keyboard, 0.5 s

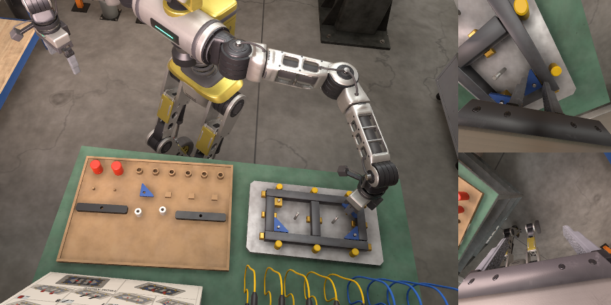R -462 806 804, 0 100 0, -75 0 66, 110. L 429 976 412, 0 100 0, 77 0 64, 31. Base. Camera 1032, 5 85 52, 100 -6 0

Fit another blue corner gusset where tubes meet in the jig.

L> a1 r3 z10
